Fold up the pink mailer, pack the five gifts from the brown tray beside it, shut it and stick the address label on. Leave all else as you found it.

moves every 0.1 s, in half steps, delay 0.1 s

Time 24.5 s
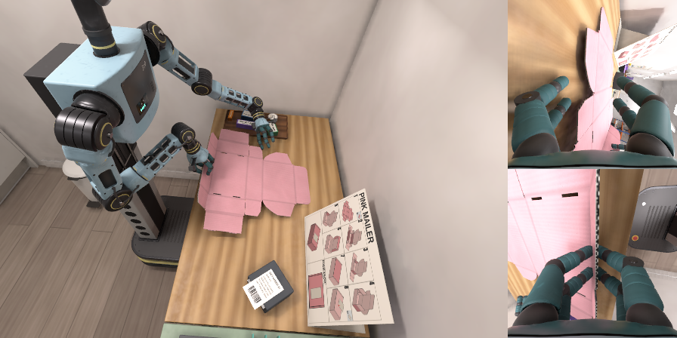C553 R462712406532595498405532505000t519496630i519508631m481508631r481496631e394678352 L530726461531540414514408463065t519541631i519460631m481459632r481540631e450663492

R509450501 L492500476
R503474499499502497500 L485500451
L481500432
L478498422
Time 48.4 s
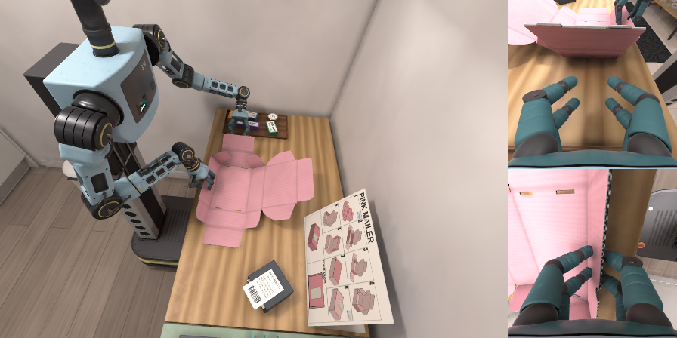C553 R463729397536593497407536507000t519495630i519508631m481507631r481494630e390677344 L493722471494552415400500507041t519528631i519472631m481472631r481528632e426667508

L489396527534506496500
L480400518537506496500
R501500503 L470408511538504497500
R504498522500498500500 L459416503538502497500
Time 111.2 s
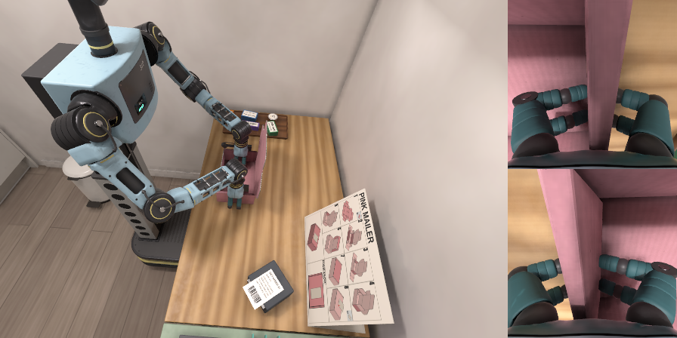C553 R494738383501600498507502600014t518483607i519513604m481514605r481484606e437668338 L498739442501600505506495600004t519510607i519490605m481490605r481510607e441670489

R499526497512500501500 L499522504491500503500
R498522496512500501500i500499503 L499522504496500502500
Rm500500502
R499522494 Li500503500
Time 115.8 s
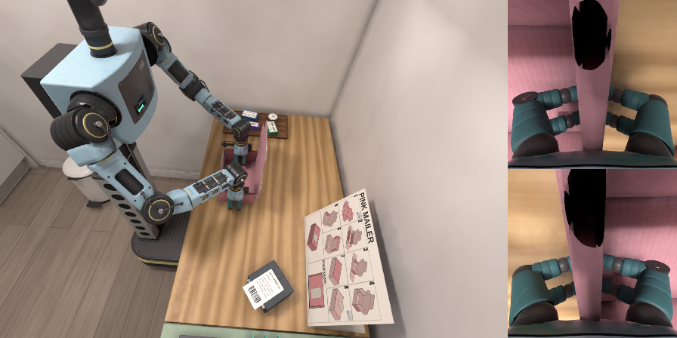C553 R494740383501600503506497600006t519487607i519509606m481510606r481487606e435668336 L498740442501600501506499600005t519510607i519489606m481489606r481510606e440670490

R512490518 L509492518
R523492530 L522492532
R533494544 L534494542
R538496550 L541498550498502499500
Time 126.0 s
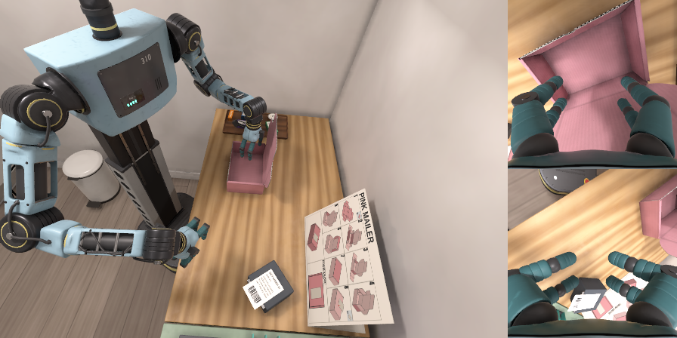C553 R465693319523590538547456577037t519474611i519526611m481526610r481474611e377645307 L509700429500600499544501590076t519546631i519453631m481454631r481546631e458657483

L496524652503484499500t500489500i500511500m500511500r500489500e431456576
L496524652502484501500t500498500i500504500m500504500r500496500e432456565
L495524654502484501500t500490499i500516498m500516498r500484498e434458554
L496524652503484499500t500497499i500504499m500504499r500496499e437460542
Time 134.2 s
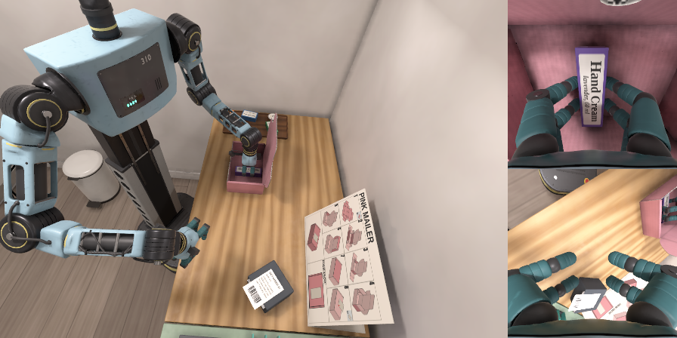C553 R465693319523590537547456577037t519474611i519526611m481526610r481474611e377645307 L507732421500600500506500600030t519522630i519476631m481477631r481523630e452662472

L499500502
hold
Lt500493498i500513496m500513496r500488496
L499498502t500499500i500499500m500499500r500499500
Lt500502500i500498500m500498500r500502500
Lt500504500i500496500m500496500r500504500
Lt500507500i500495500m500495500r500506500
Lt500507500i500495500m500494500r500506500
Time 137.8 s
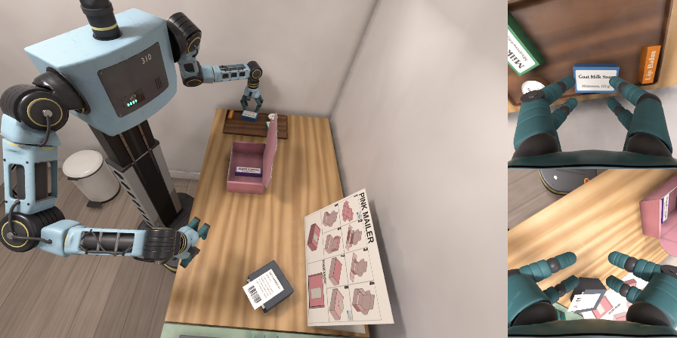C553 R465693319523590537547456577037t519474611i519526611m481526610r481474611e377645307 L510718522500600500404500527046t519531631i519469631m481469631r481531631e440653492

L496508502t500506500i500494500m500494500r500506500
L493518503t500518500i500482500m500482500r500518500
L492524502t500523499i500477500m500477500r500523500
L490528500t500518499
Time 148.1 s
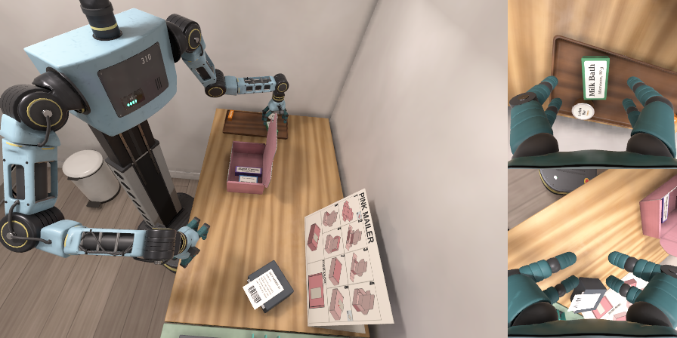C553 R465693319523590537547456577037t519474611i519526611m481526610r481474611e377644307 L540718498500600501402500480096t519556631i519444631m481444631r481556631e466656480

L496506499t500493500i500506500m500506500r500494500
L493516500t500487500i500512500m500512500r500488500
L490522500t500487500i500512500m500512500r500488500
L492528502t500498500i500503500m500503500r500497500
L494546501t500493500i500512500m500512500r500488500
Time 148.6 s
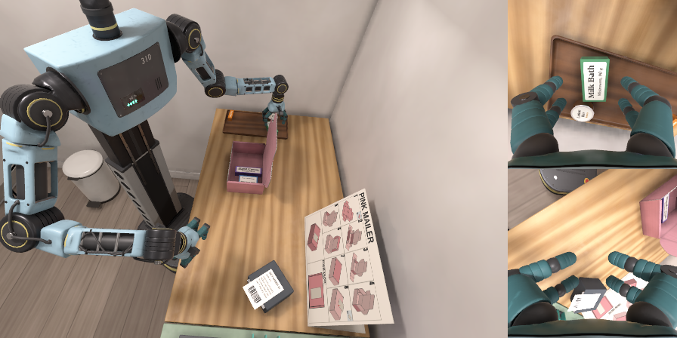C553 R465693319523590537547456577037t519474611i519526611m481526610r481474611e377644307 L540720498500600500402500480076t519545631i519453631m481453631r481547631e466656480

L497564501t500497500i500503500m500503500r500497500
L498566499t500490500i500513500m500513500r500487500
L497554501t500500501i500499500m500499500r500501500
L497532501t500502500i500499500r500501500
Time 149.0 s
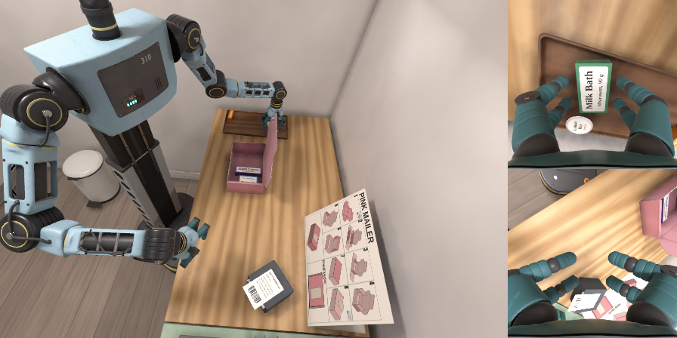C553 R465693319523590537547456577037t519474611i519526611m481526610r481474611e377644307 L539729498500600500402500480063t519540631i519460631m481460631r481540631e468656479

Lm500496500
hold
hold
hold
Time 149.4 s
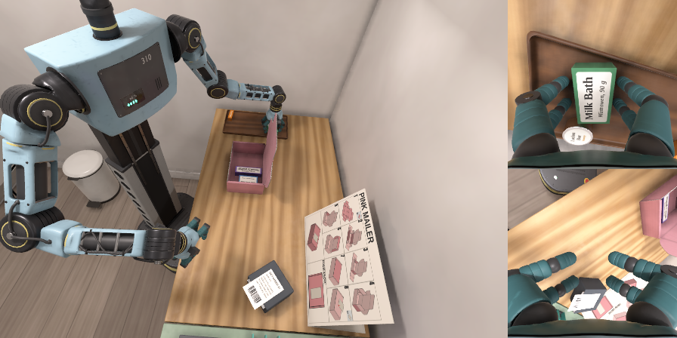C553 R465693319523590537547456577037t519474611i519526611m481526610r481474611e377644307 L539733498500600500402500480065t519541631i519460631m481459631r481540631e469656478

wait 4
L497498501t500495500i500505500m500505500r500495500
L497496501
Lt500495500
Lt500495500i500505500m500505500r500495500
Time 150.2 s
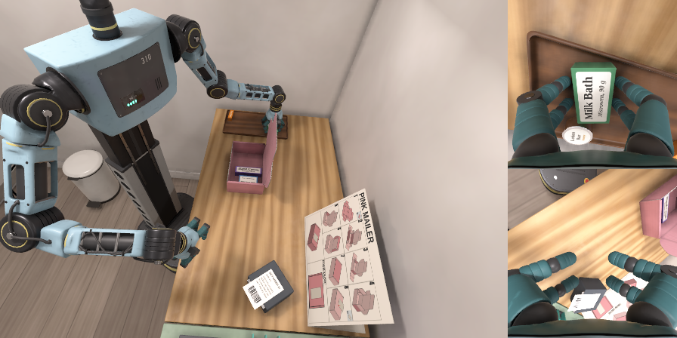C553 R465693319523590537547456577037t519474611i519526611m481526610r481474611e377644307 L539733498500600500402500480058t519537631i519463631m481463631r481537631e468656478

Lt500495500i500505500m500505500r500495500
Lt500495500i500505500m500505500r500495500
Lt500495500i500505500m500505500r500495500
Lt500495500i500505500m500505500r500495500
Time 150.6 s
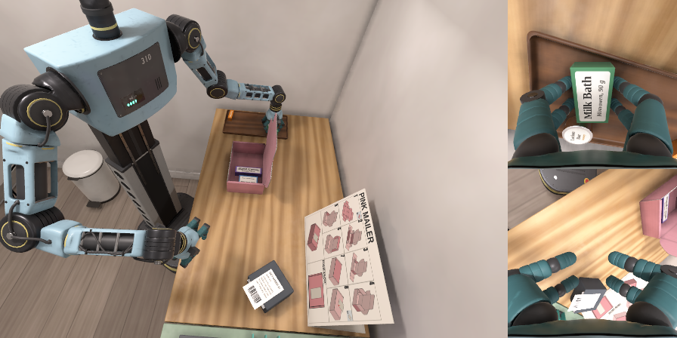C553 R465693319523590537547456577037t519474611i519526611m481526610r481474611e377644307 L539733498500600500402500480048t519532631i519468631m481468631r481532631e468656478

Lt500499500i500502500m500502500r500498500
L498500499t500493499i500512498m500511498r500489498
Lt500487496i500521494m500521494r500479494
Lt500483496i500527492m500527492r500473492
L497492501t500484496r500474492
L497478501m500525492
L497444501
L496402499
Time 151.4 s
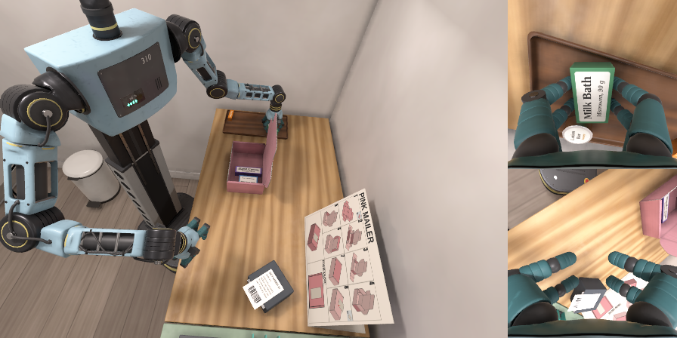C553 R466693319523590537547456577037t519474611i519526611m481526610r481474611e377645307 L539732498500600501402500480044t519530631i519470631m481470631r481530631e467656479

L471384493498502499500
L430396482499508502500
L392424467499514502500
L367448453499518502500
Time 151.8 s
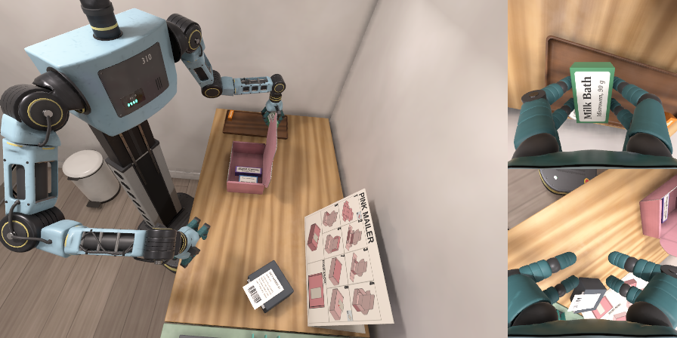C553 R466693319522590537547456577037t519474611i519526611m481526610r481474611e377644307 L536716497501600500402501482044t519530631i519470631m481470631r481530631e460658480

L370466431499520502500
L391478404499518502500
L424490378499518502500
L457498357498514503500
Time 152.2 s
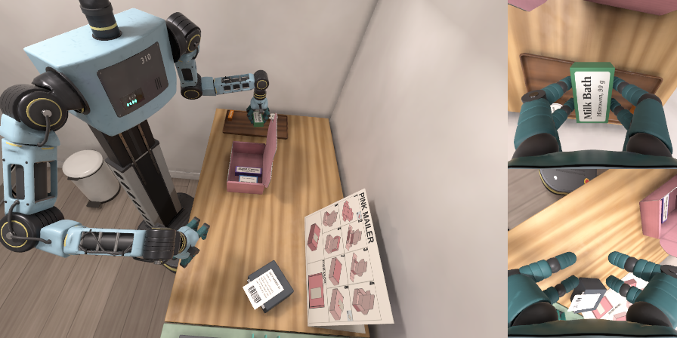C553 R465693319523590537547456577037t519474611i519526611m481526610r481474611e377645307 L515709486501600501400501492044t519530631i519470631m481470631r481530631e439660478

L478504347498514503500
L492504342499512502500
L496504342499512502500
L496504342498512499500e516514434
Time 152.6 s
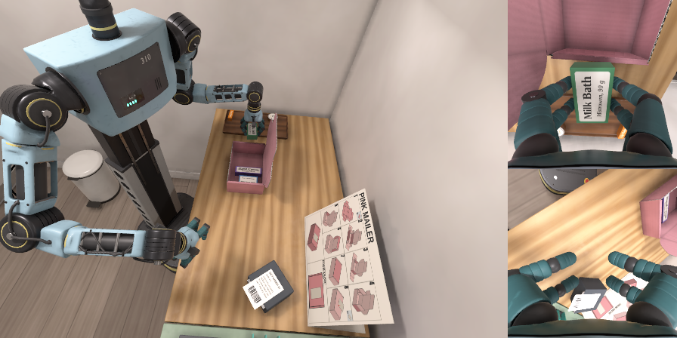C553 R466693319523590537547456577037t519474611i519526611m481526610r481474611e377645307 L510710462500600501400500500044t519530631i519470631m481470631r481530631e434661470

L496504371497510501500
L497502418
hold
hold
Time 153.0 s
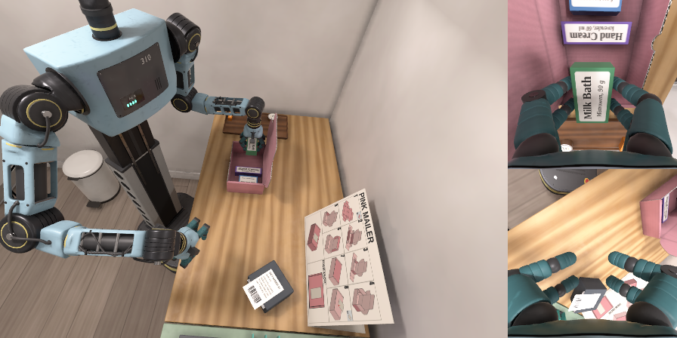C553 R465693319523590537547456577037t519474611i519526611m481526610r481474611e377645307 L510710440500600501400500506044t519530631i519470631m481470631r481530631e437663461

hold
hold
hold
hold
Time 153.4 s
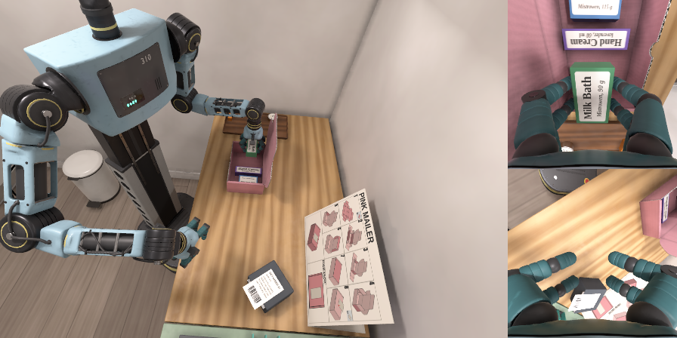C553 R465693319523590537547456577037t519474611i519526611m481526610r481474611e377645307 L510711439500600500400500506044t519530631i519470631m481470631r481530631e437663460

L499524502
L499550502
L499572502
L499578502
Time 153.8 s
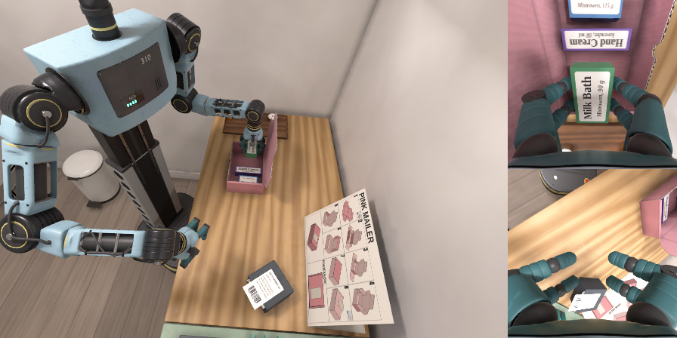C553 R465693319523590538547456577037t519474611i519526611m481526610r481474611e377645307 L510714439499600500400499506044t519530631i519470631m481470631r481530631e437663460

L499578502
L496576502
L497564501
L497550501
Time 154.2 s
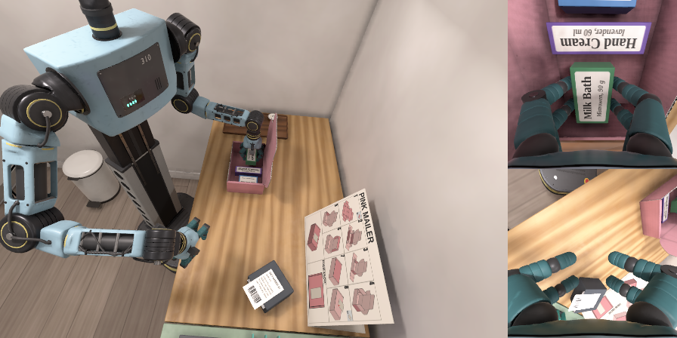C553 R465693319523590537547456577037t519474611i519526611m481526610r481474611e377645307 L510727439499600500400499506044t519530631i519470631m481470631r481530631e437663460

L499528502
hold
hold
hold
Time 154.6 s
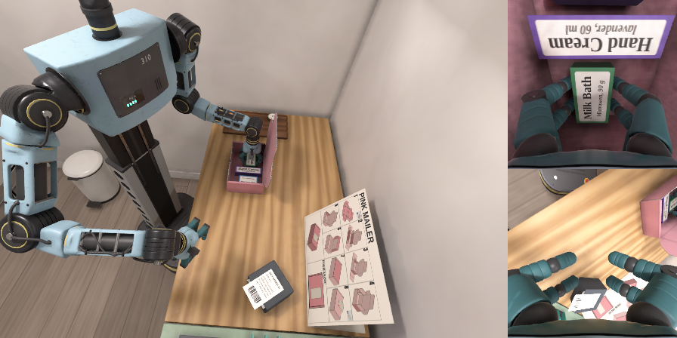C553 R465693319523590537547456577037t519474611i519526611m481526610r481474611e377645307 L510734439500600500400500506044t519530631i519470631m481470631r481530631e438663460

hold
hold
L499500502
L498500503
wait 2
Lt500492498i500513497m500513497r500487497
Lt500501500i500501500m500501500r500501500
Lt500502500i500498500m500498500r500502500
Lt500504500i500496500m500496500r500504500
Lt500506500i500493500m500493500r500506500
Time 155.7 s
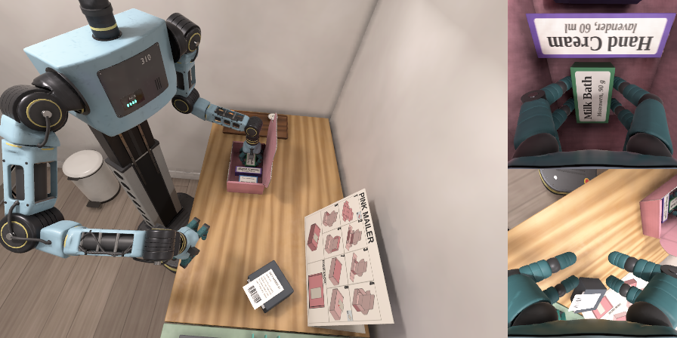C553 R465693319523590537547456577037t519474611i519526611m481526610r481474611e377645307 L510734439500600500400500506048t519532631i519468631m481468631r481533631e438663460

Lt500506500i500493500m500493500r500506500
Lt500504500i500496500m500496500r500504500
hold
L500486500
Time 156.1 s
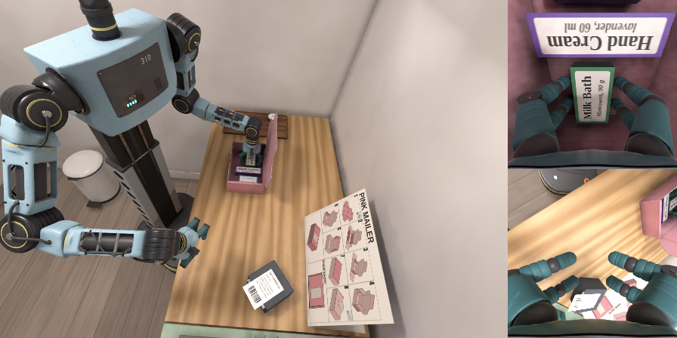C553 R465693319523590537547456577037t519474611i519526611m481526610r481474611e377645307 L510734439500600500400500506060t519538631i519462631m481462631r481538631e438663460

L499464502
L499424502
L499382502
L498368528
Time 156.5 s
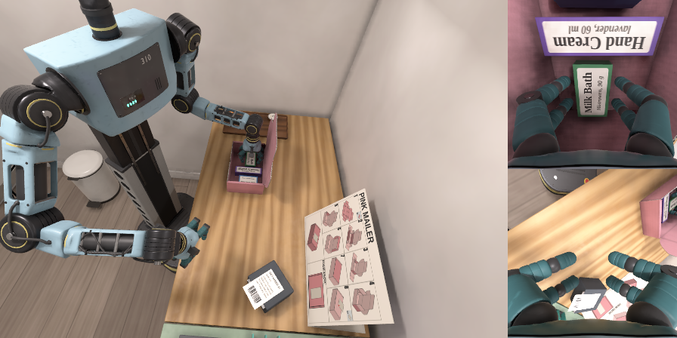C553 R465693319523590538547456577037t519474611i519526611m481526610r481474611e377645307 L510729439500600500400500506060t519538631i519462631m481462631r481538631e437663460

L494386573
L492424623
L490456657
L498478673
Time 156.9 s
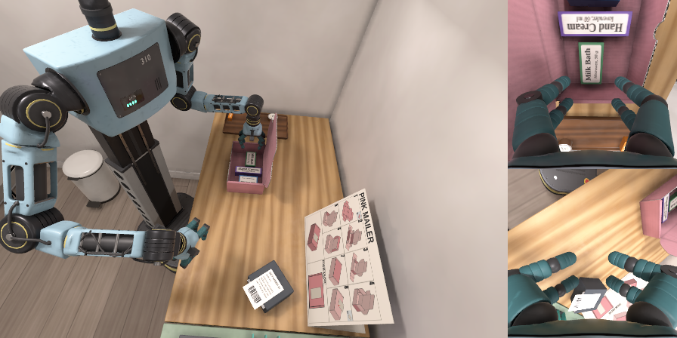C553 R465693319523590538547456577037t519474611i519526611m481526610r481474611e377645307 L509710448500600499400500506060t519538631i519462631m481462631r481538631e435662465

L516486675
L547490662
L582492646
L612496630
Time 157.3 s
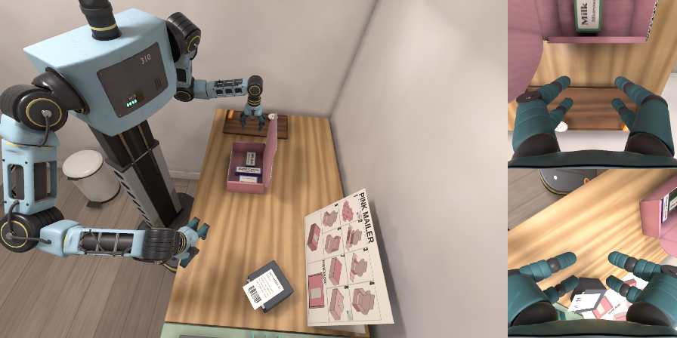C553 R465693319523590537547456577037t519474611i519526611m481526610r481474611e377645307 L511707476500600499400500506060t519538631i519462631m481462631r481538631e435660476

L629500619
L627506623
L609510635
L584530637
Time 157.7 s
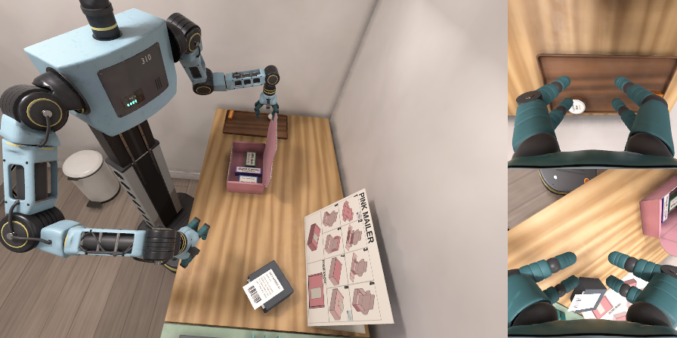C553 R466693319523590537547456577037t519474611i519526611m481526610r481474611e377645307 L530707497498600499400499506060t519538631i519462631m481462631r481538631e456656485

L559558627
L535566594
L516548555
L506520523505500496500
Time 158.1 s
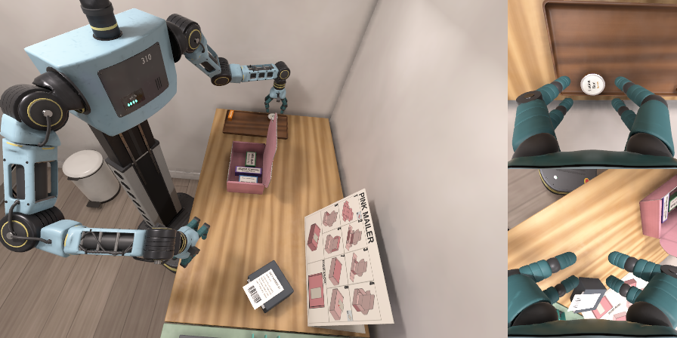C553 R465693319523590537547456577037t519474611i519526611m481526610r481474611e377645307 L542715517498600498400499506060t519538631i519462631m481462631r481538631e473648491

hold
hold
hold
hold
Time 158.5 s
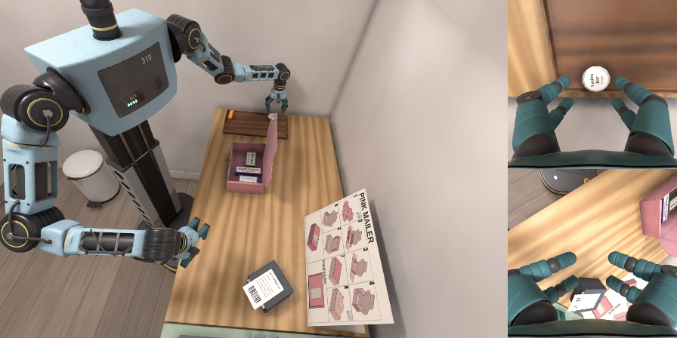C553 R465693319523590537547456577037t519474611i519526611m481526610r481474611e377645307 L543718520500600500400500506060t519538631i519462631m481462631r481538631e474647491

hold
L497500498
hold
hold
hold
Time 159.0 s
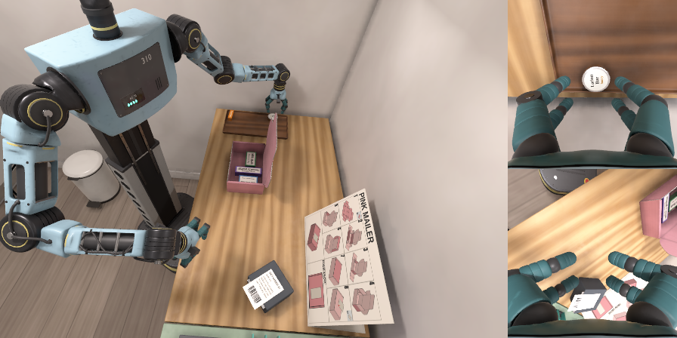C553 R466693319523590537547456577037t519474611i519526611m481526610r481474611e377645307 L543718520500600500400500506060t519538631i519462631m481462631r481538631e474647491

L492516502t500499501m500501500r500499500
L487534501t500495500i500507499m500508499r500492499
L487560501t500496500i500504500m500503500r500496500
L492572502t500493499i500510499m500510499r500490499
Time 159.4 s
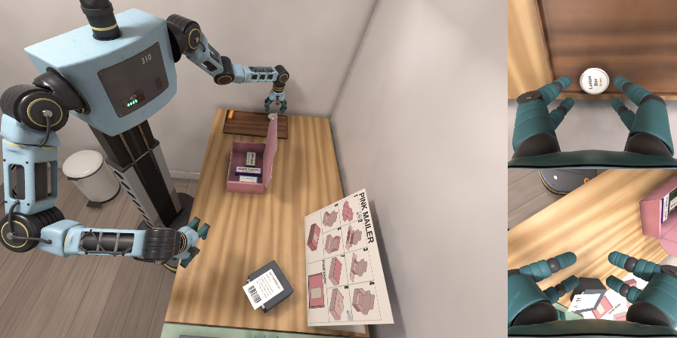C553 R465693319523590537547456577037t519474611i519526611m481526610r481474611e377645307 L542721520500600500400500506055t519536631i519464631m481465631r481535631e474647491

L496568499t500499500i500500501m500499500r500501500
L497554501t500501500i500499500
L498532499
Li500498500
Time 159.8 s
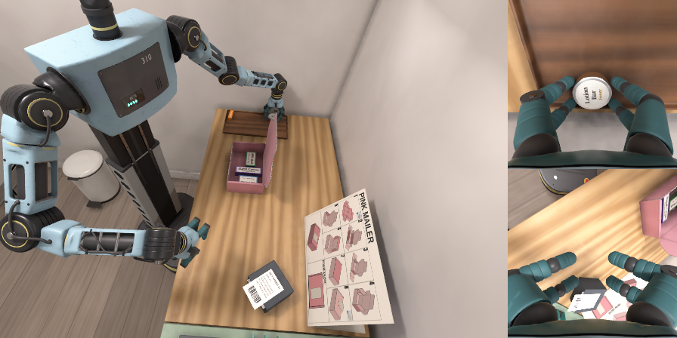C553 R466693319523590537547456577037t519474611i519526611m481526610r481474611e377645307 L542732521500600500400500506051t519534631i519467631m481467631r481533631e479646488

L497502501
hold
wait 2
Lt500495500i500505500m500505500r500495500
L498496499
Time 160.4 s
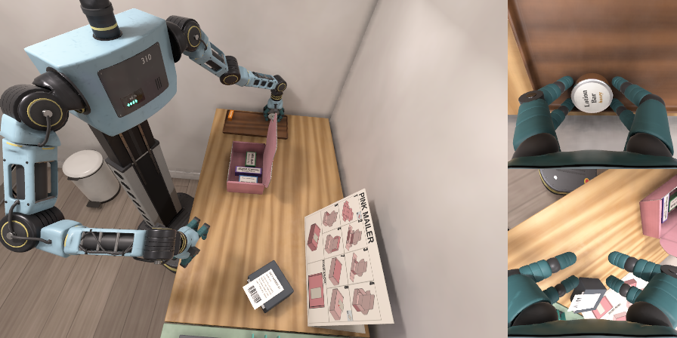C553 R465693319523590537547456577037t519474611i519526611m481526610r481474611e377645307 L542734521500600500400500506053t519535631i519466631m481466631r481534631e481645488

Li500505500
Lt500495500i500505500m500505500r500495500
Li500505500m500500501r500500501
Lt500498500i500504499m500504500r500496500
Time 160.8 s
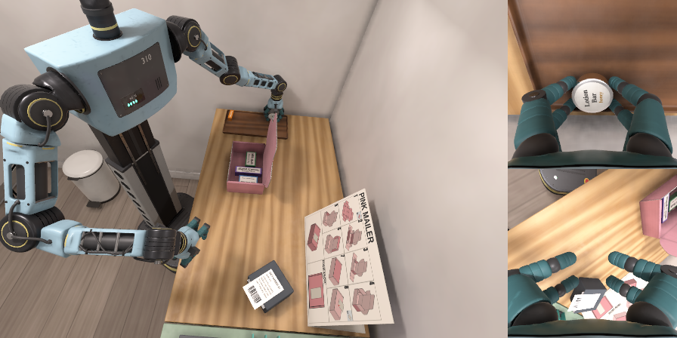C553 R466693319523590537547456577037t519474611i519526611m481526610r481474611e377645307 L542733521500600500400500506043t519530631i519470631m481470631r481531631e481645488

Lt500493498i500514496m500514497r500486497
Lt500486496i500523493m500524493r500477493
Lt500484496i500525492m500525492r500475492
L497500501t500485496
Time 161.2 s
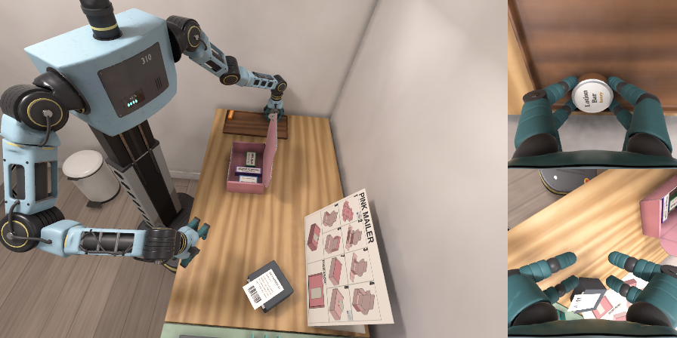C553 R466693319523590537547456577037t519474611i519526611m481526610r481474611e377645307 L542733521500600500400500506039t519527630i519473631m481472631r481529631e481645488

hold
hold
L498490499
L498476499
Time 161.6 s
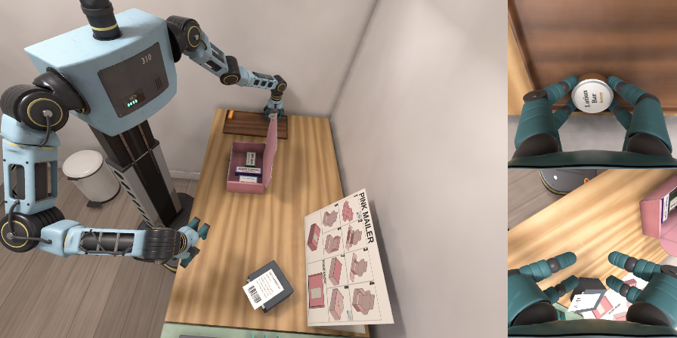C553 R465693319523590537547456577037t519474611i519526611m481526610r481474611e377645307 L542734521500600500400500506038t519527630i519473631m481472631r481528631e481645488

L497442498
L495398494
L486378467
L474388422
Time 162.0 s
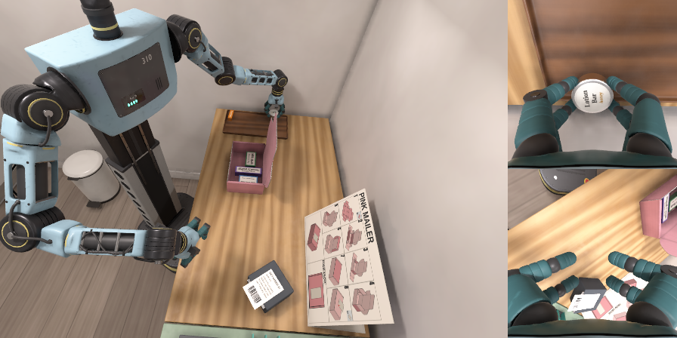C553 R466693319522590537547456577037t519474611i519526611m481526610r481474611e377645307 L542723520500600501400500506038t519527630i519473631m481472631r481528631e475647490

L453420381e417546473
L432448362e410550458
L408468365
L385482378
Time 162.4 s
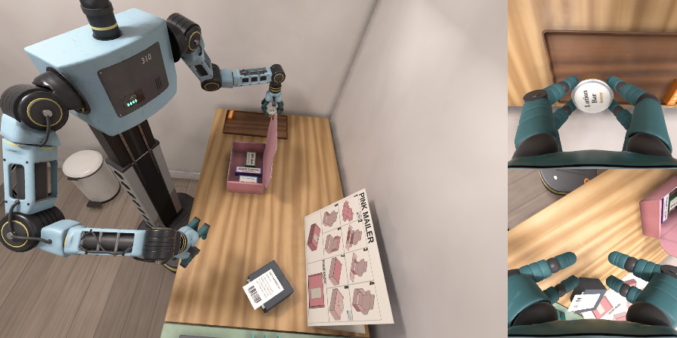C553 R466693319522590537547456577037t519474611i519526611m481526610r481474611e377645307 L535710502501600501400501506038t519527630i519473631m481472631r481528631e461654487

L372490386
L373496385
L391500372
L422504355
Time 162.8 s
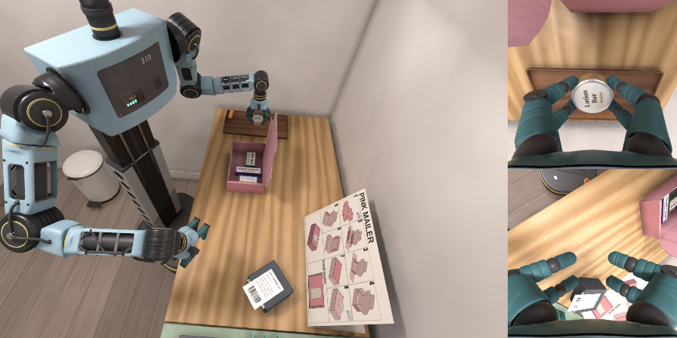C553 R465693319523590537547456577037t519474611i519526611m481526610r481474611e377645307 L515708483501600501400501506038t519527630i519473631m481472631r481528631e441659480

L451506341
L477506332
L491504329
L495504330
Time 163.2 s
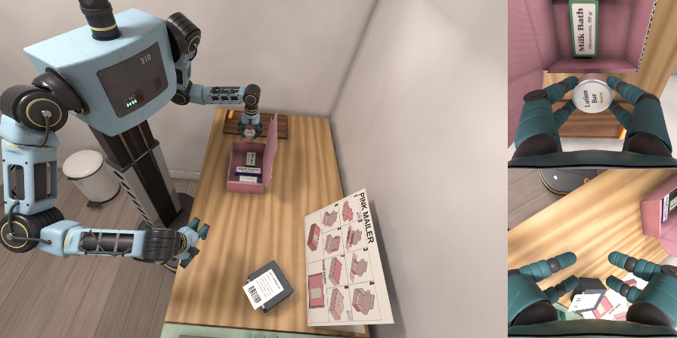C553 R465693319523590537547456577037t519474611i519526611m481526610r481474611e377645307 L507709457500600501400500506038t519527630i519473631m481472631r481528631e432661470

L497504331
L495504330
L495502330
L497502331
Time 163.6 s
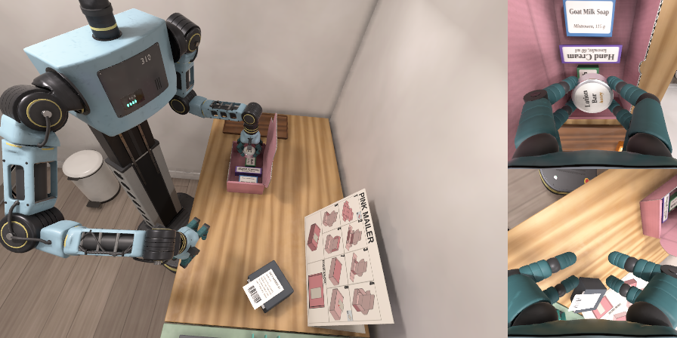C553 R465693319523590537547456577037t519474611i519526611m481526610r481474611e377645307 L507710425500600501400500506038t519527630i519473631m481472631r481528631e437663454

L498502361
L499500412
hold
hold
